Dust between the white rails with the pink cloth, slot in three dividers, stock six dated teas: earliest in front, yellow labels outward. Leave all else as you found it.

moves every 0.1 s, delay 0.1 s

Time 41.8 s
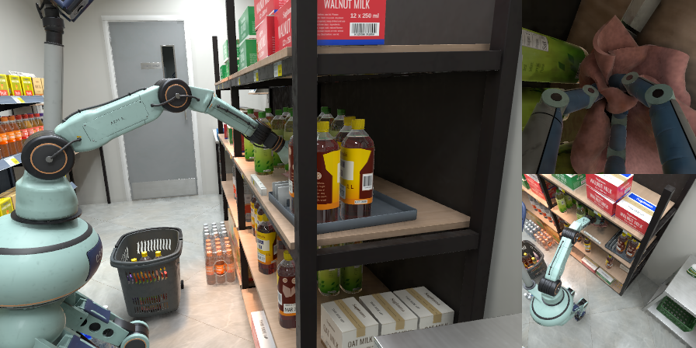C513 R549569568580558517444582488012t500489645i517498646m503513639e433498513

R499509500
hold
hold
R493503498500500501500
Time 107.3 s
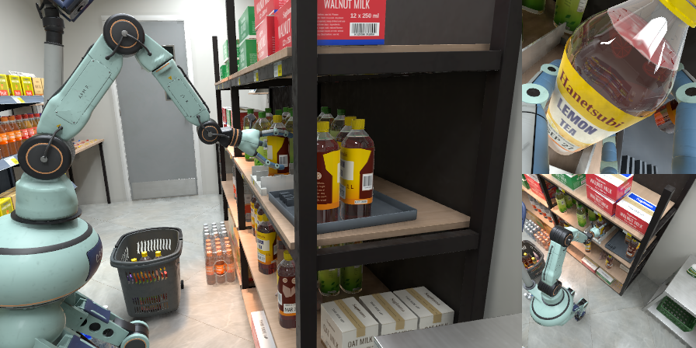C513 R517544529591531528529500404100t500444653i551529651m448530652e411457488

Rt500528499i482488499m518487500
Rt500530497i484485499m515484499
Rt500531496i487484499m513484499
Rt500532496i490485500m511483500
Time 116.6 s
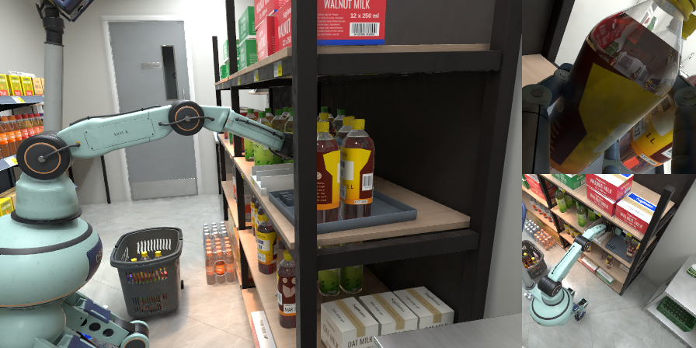C513 R561543475560503420420501440092t500451654i546534652m455532652e446513497

R498495500
R492489501
R482483502
R468478504500499499500
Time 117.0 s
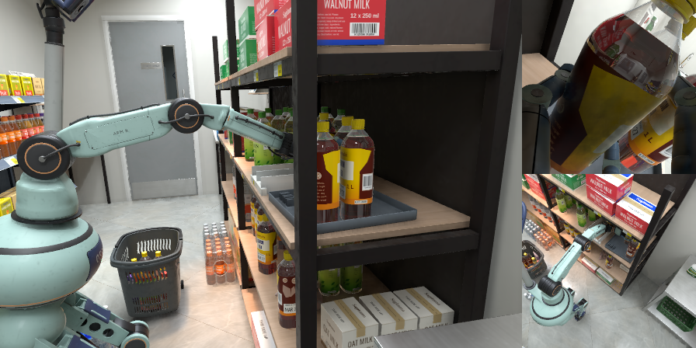C513 R560542475560504420420500440092t500452654i544535651m454533652e445510497

R456478506500499500500
R446478508500499500500
R441480509501499500500
R438484513
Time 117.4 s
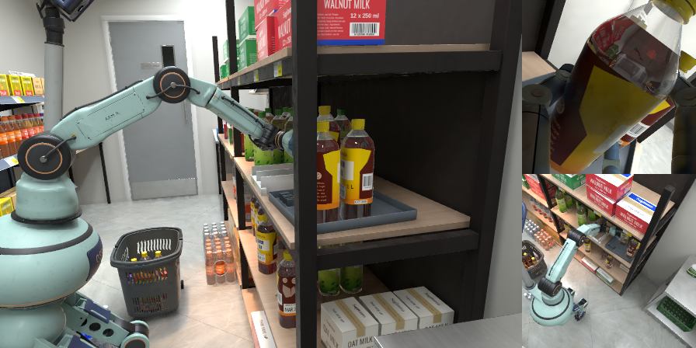C513 R542534478562503422422499438091t500452654i544535651m454532652e435487498

R437489518501500500500
R439493524
R441495529500501500500
R446496535500501499500
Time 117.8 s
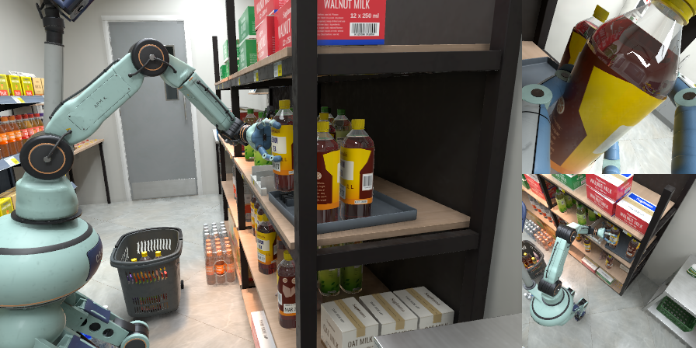C513 R515530486564504423423500436091t500452654i543535651m454533652e421469500

R450497540500500499500
R456497544
R463497545
R473498544501500500500
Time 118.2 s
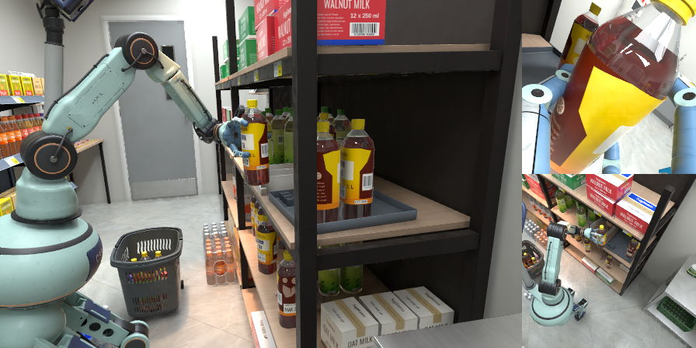C513 R493530502565503424424500435091t500452654i543535651m454533652e411465507

R483499540
R493499529500500500500
R499499518
R501498508
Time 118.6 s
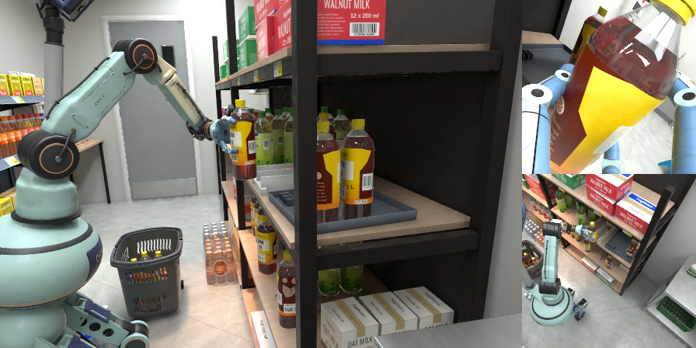C513 R485530519565504424424500435090t500452654i543535651m454533652e408468515

hold
hold
R503499503
R508500507
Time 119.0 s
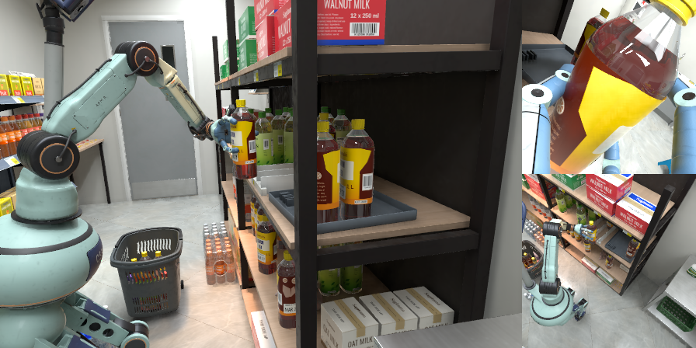C513 R486530521565504424424500435090t500452654i542535651m454532652e408469516

R517502511501499499500
R524503512
R528503510500499500500
R530503508
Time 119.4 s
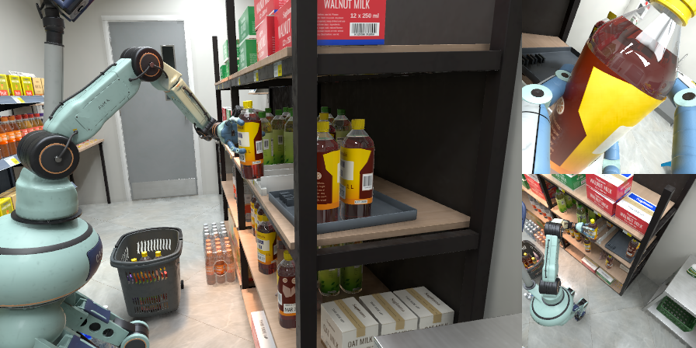C513 R493531525566504425424500434090t500452654i542535651m454533652e411474519

R530504506
R529504505
R528504506
R526505505
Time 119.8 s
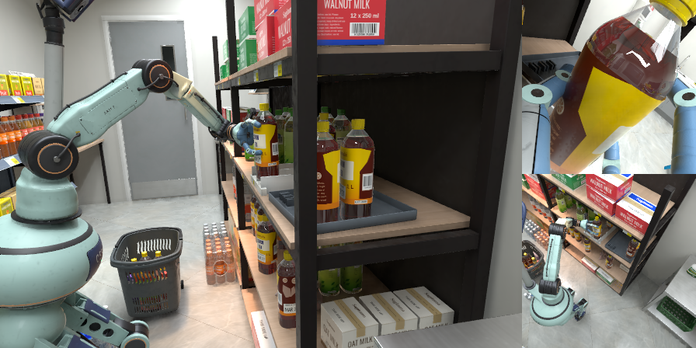C513 R506534528566504425425500434090t500452654i542535651m454532652e418483521

R518511504
R510515502
R503515501
R500512500
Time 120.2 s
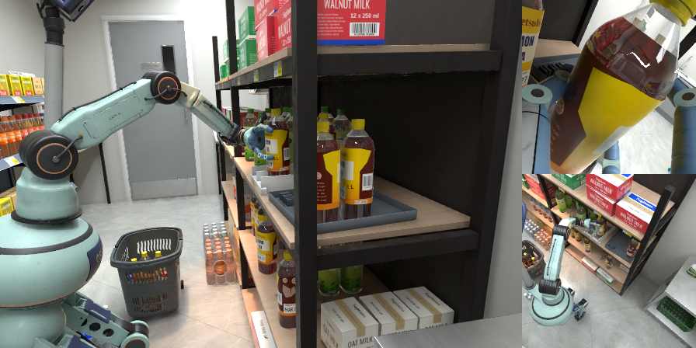C513 R514539530566503425425500434090t500452654i542535651m454532652e422491523

R499507500
R499503500501499500500
hold
R499499500
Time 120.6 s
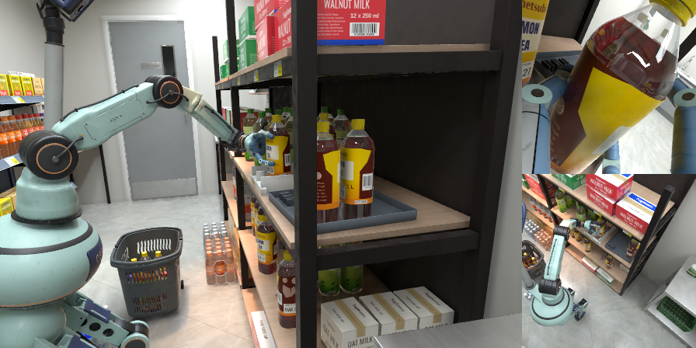C513 R515543530566504425425500433090t500452654i542535651m455533652e423493524

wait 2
R500500499500500500500t500515500i496493501m506492501
Rt500499500i499500500m500500501
R499500500t500498500i502501501m498501501
R498501500t500497498i504501501m496501501
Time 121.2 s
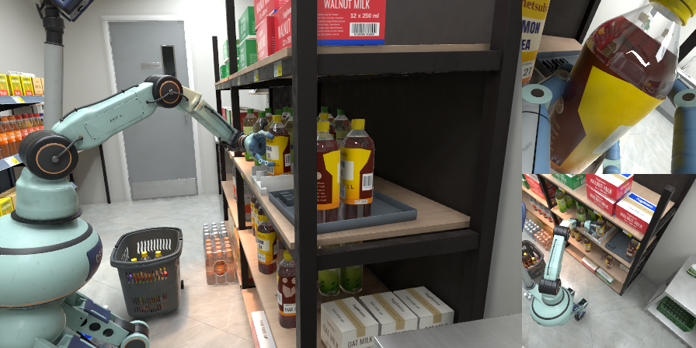C513 R515543530567504426426500433094t500449654i542537651m454535652e423493524

R497502498500498500500t500496495i512503500m491502499
R496502497501494501500t500484490i521504497m482505496
R497500494503486503500t500466488i522503496m481505495
R498499492504478505500t500463490i516501496
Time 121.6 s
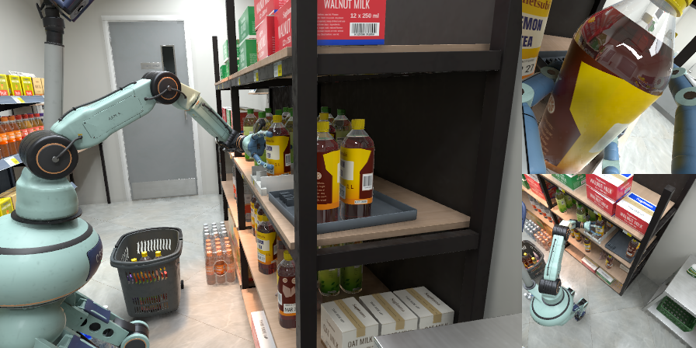C513 R514544529572505430430500428118t500438647i557540651m442538651e422490523

R500499492505471507500t500480498i509500497m492502497
R503500493505466508500t500500504m496501498
R505500494504464510500t500509506i503501499m497501499
R505499496503464511500m498501499
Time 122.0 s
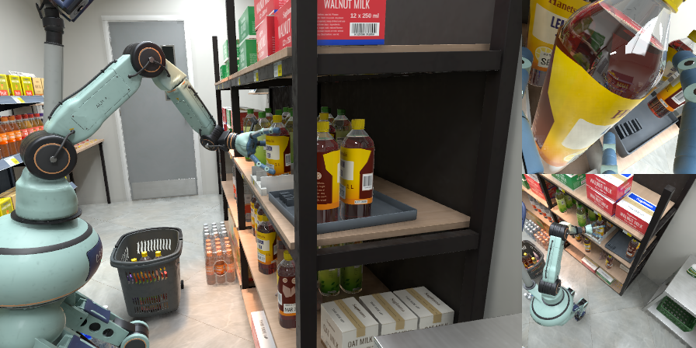C513 R515544527594516470469500405142t500412644i569540647m431540647e416471510

R504499499501467510500
R504500501500472508500
R503500502500481506500t500501500
R502500501500489503500
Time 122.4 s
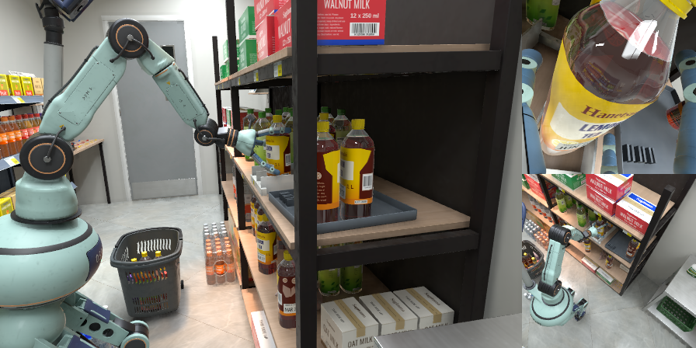C513 R517544528595529512513500401142t500417647i571541647m430541647e411459493

R502500501500494501500
hold
hold
hold
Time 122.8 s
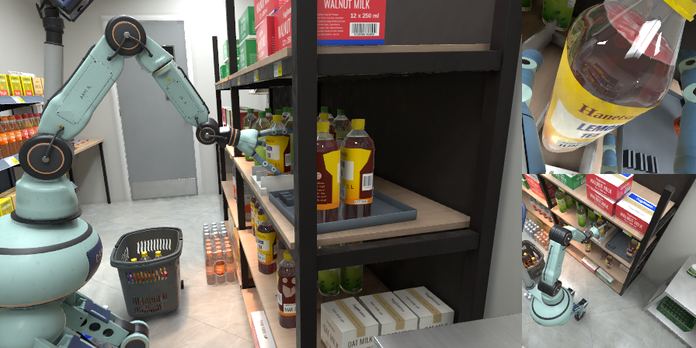C513 R517544529593531520521500402142t500418646i571541647m429541647e411458490

R500499500t500503500i501500498m501499499
Rt500509503i493496502m510494503
Rt500528507i481489506m519489506
Rt500528507i481489506m519489505
Rt500528504i481489504m519489503
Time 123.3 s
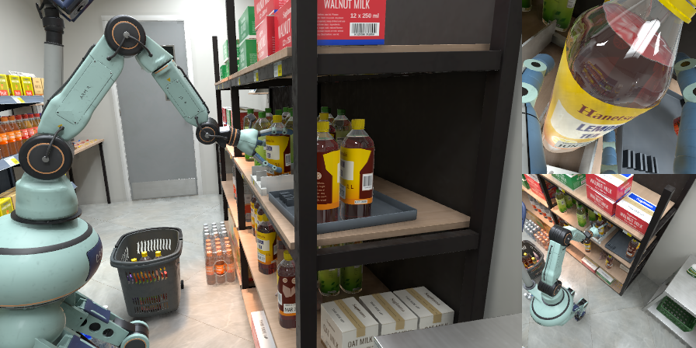C513 R517544529593531520521500402121t500435651i561536650m441534650e411457490

Rt500528501i481489502m519489502
Rt500528500i481489501m519488500
Rt500528499i482487500m518487500
Rt500530498i483484500m516485499
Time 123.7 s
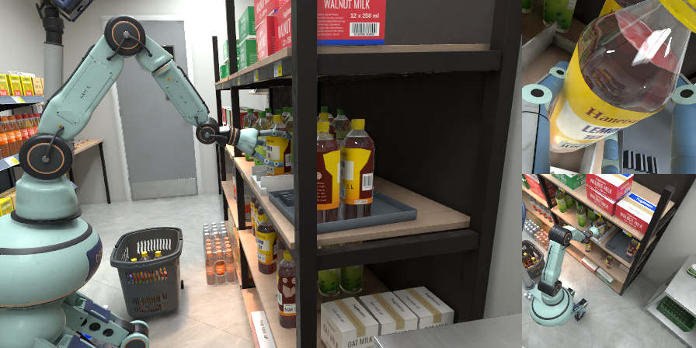C513 R517544529593531520521500402093t500447654i547531652m455530652e411457490

Rt500532497i486484500m513485499
Rt500532496i488484500m512485499
Ri489484500m511485499
Ri490483500
R501499499
